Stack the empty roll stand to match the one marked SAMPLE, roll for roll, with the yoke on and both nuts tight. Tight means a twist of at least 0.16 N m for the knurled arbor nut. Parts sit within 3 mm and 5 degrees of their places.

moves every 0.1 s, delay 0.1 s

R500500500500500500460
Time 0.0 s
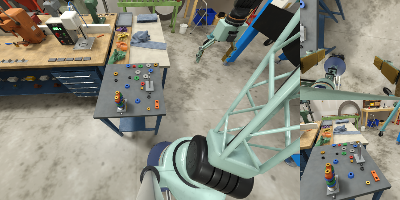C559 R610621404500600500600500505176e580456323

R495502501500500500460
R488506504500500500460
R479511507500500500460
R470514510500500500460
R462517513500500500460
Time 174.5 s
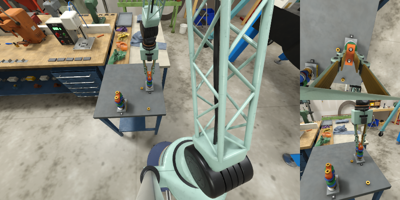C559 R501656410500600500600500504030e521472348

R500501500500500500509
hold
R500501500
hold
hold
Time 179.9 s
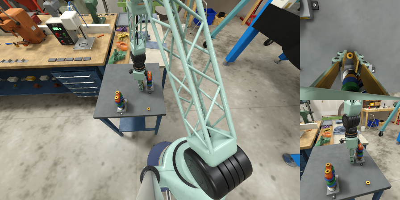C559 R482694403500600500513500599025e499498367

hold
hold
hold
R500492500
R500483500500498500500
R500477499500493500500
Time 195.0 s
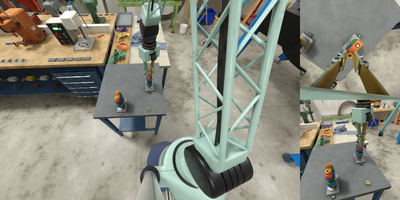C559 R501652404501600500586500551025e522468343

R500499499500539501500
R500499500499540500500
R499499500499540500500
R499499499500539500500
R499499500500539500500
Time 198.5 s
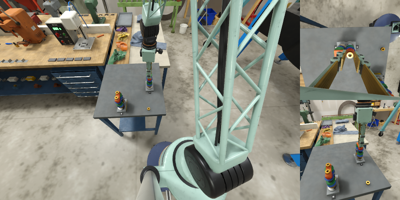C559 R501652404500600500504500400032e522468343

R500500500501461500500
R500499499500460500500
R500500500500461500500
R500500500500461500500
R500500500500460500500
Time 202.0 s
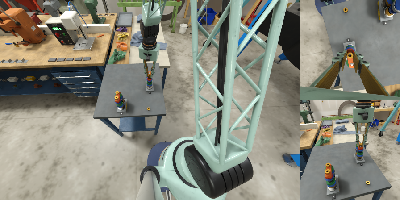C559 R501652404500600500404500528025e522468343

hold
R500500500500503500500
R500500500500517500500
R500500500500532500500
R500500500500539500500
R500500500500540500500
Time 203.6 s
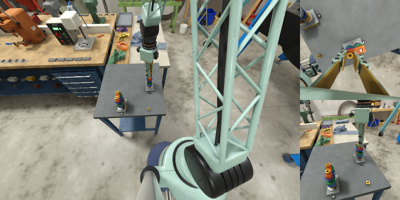C559 R501652404500600500551500586025e522468343

R500499499500539500500
R500499499500540500500
R500499499500540500500
R500499499500539500500
R499499499500539501500
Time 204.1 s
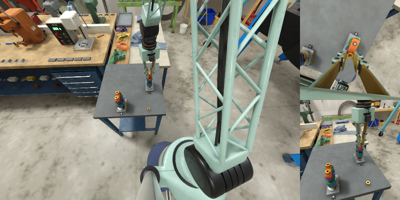C559 R501652404500600500598499518025e521468343

R500499499500540501500
R500499499499540500500
R499499499499539500500
R499499499500539501500
R499499499500539501500
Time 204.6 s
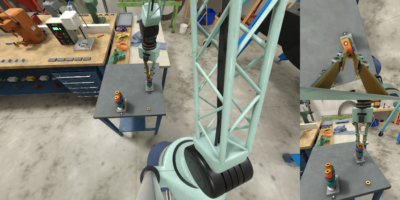C559 R501652404500600500587500451025e521468343

R499499499500539501500
R499499499500540500500
R499499500500540500500
R499499500499539501500
R499499500500539502500
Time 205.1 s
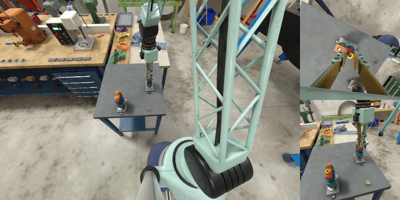C559 R501652404501600500528500404025e521468343

R499499500500540501500
R499499500500540500500
R499499500500539500500
R499499500500539500500
R499499500500540500500
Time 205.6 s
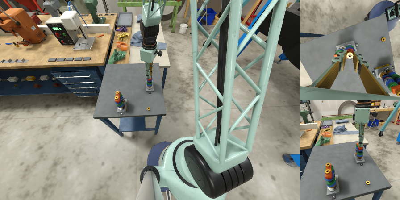C559 R501652404500600500446500416025e521468343

R499499500500538500500
R499499500501524501500
hold
hold
R499499500499500500515
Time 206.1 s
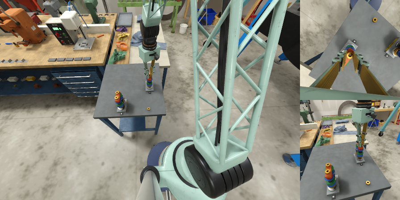C559 R501652404499600501415500448025e522468343

R499499500499500500507
R499499500500499500500
hold
R500500500500498500500
R500500500500484500500
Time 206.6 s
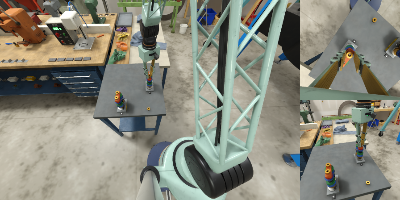C559 R501652404500600500415500448032e522468343

R500500500500468500500
R500500500500461500500
R500500500500460500500
R500500500500460500500
R501500500500461500500
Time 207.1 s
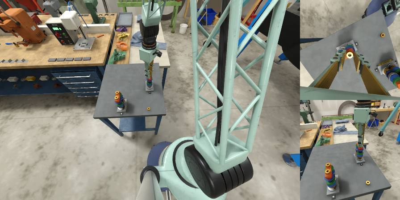C559 R501652404500600500463500407032e522468343

R500500500500461500500
R500500500500460500500
R500500500500460500500
R500500500500461500500
R500500500500461500500
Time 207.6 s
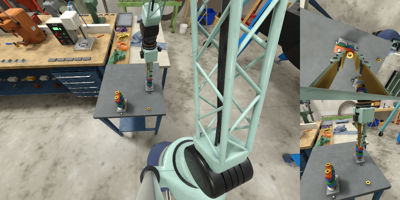C559 R501652404500600500532500405032e522468343

R500500500500461500500
R500500500500461500500
R500500500500460500500
R500500500500460500500
R500500500500461500500
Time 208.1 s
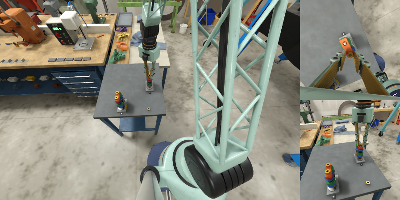C559 R501652404500600500592500461032e522468343

R500500500500461500500
R500500500500461500500
R500500500500461500500
R500500500500460500500
R500500500500460500500
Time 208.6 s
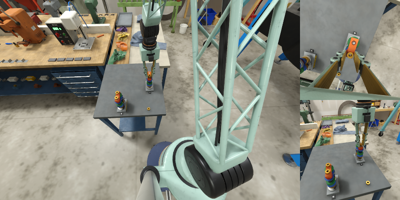C559 R501652403500600500596500529032e522468343

R500500500500461500500
R500500500501461500500
R500500500501460500500
R500499500500460500500
R500500500500461500500
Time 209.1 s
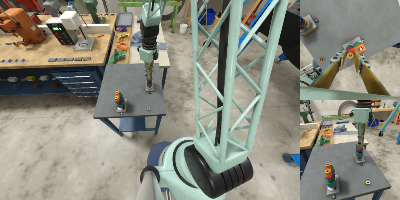C559 R501652403500600501548500588032e522468343

R500500500500461500500
R500500500500461500500
R500500500500461500500
R500500500500460500500
R500500500500460500500
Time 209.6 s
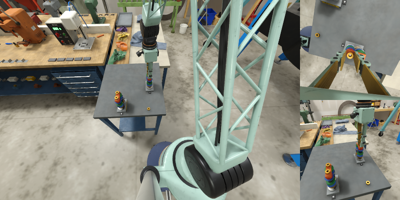C559 R501652403500600500473500596032e522468343

R500500500500461500500
R500500500501461500500
R500500500501461500500
R500500500500461500500
R500500500500474500500
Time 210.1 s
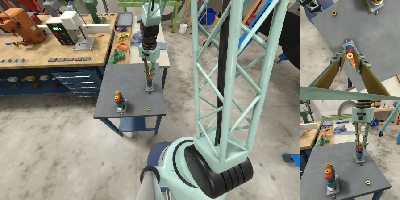C559 R501652403500600501413499550032e522468343

R500500500500491500500
hold
R500500501500501500468
hold
R500500500
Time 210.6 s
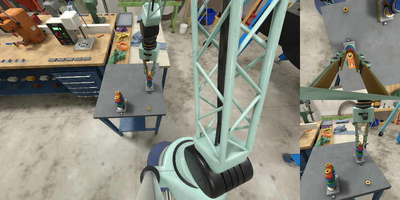C559 R501652404500600500404500528031e522468343

R499500500500500500500
R500500500500501500500
R500500500500514500500
R500500500500530500500
R499500500500538500500
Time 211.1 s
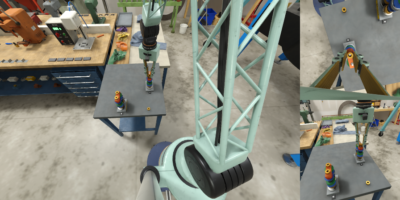C559 R501652404500600500407500537025e522468343

R500500500500540500500
R500500500500540500500
R500500500500539500500
R500500500500539500500
R500500500500540500500
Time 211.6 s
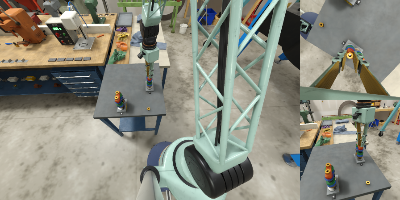C559 R501652404500600501466500594025e521468342

R500500500500540501500
R500499499500539501500
R500499499500539500500
R500499499499539500500
R500499499499539500500
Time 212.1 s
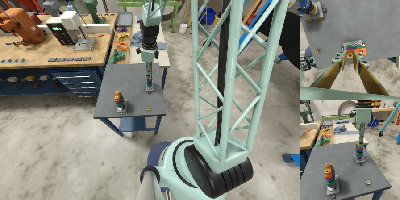C559 R501652404500600501534499594025e522468342

R500499499500540501500
R500499499500540500500
R500499499499539500500
R500499499499539500500
R500499499500540500500
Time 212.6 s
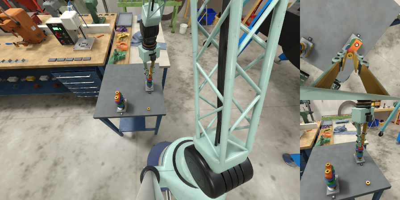C559 R501652404500600500593500537025e522468343

R500499499500540500500
R500499499499539501500
R500499499499539501500
R500499499500540500500
R499499499500540500500
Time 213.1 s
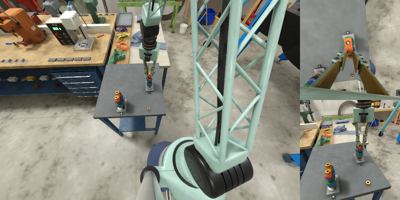C559 R501652404500600500592500461025e522468343

R499499499500539500500
R500499499499539501500
R500499499500539501500
R500499499500539501500
R499499499500540500500
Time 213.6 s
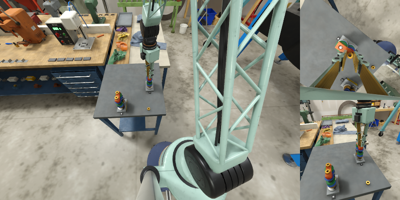C559 R501652404500600500545500411025e522468343

R499499500500540500500
R499499500500539500500
R499499500500539500500
R499499500500540501500
R500499500500540501500
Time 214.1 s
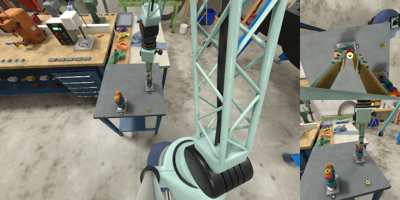C559 R501652404501600500470500405025e521468343

R500499500500539500500
R499499500500538500500
R499499500500527500500
R500499500500511501500
hold
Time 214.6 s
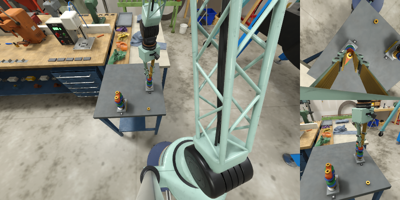C559 R501652404500600500415500447025e522468343

hold
R499499500500500500514
R499499500500500500507
hold
hold
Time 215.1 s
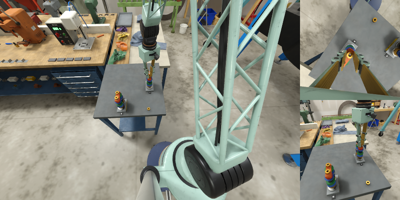C559 R501652404500600500415500448034e522468343

R501500500
hold
R500500500500495500500
R500500500500480500500
R500500500500466500500
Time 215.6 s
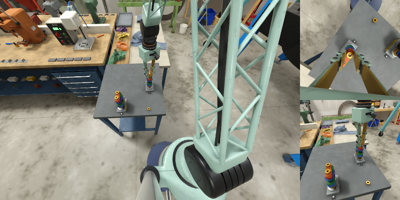C559 R501652404500600500417500445032e522468343

R500500500500460500500
R500500500500460500500
R500500500500461500500
R500500500500461500500
R499500500500461500500
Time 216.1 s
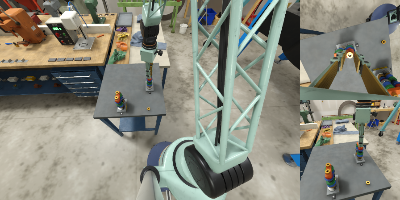C559 R501652404500600500474500403032e522468343

R500500500500461500500
R500500500500461500500
R500500500500461500500
R500500500500461500500
R500500500500461500500
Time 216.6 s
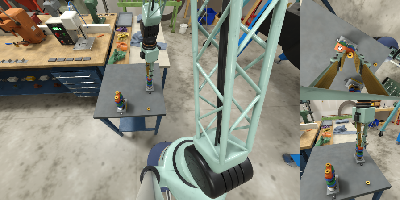C559 R501652404500600500555500416032e522468343

R500500500500460500500
R500500500500460500500
R500500500500461500500
R500500500500461500500
R500500500500461500500
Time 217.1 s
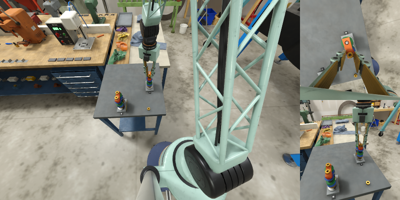C559 R501652404500600500596500471032e522468343

R500500500501461500500
R500500500501461500500
R500500500500461500500
R500500500500461500500
R500500500500461500500
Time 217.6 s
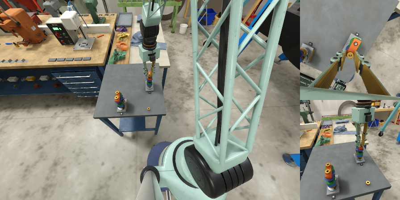C559 R501652404500600500589500546032e522468343

R500499500500461500500
R500500501500461500500
R500500500500461500500
R500500500500461500500
R500500500500461500500
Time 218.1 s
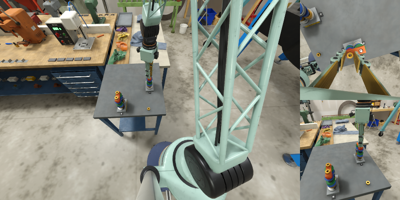C559 R501652404500600500532500595032e522468343

R500500500500460500500
R500500500501460500500
R500500500501461500500
R500500500500461500500
R500500500500461500500
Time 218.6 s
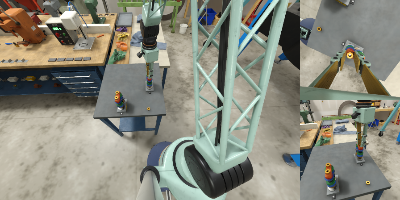C559 R501652404499600500456499590032e522468343

R500500500500461500500
R500500500500461500500
R500500500500461500500
R500500500500461500500
R500500500500461500500
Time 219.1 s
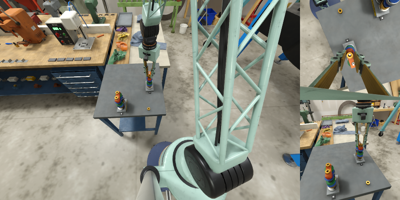C559 R501652404500600500406500534032e522468343

R500500500500469500500
R500500500500485500500
hold
hold
R500500500500500500468
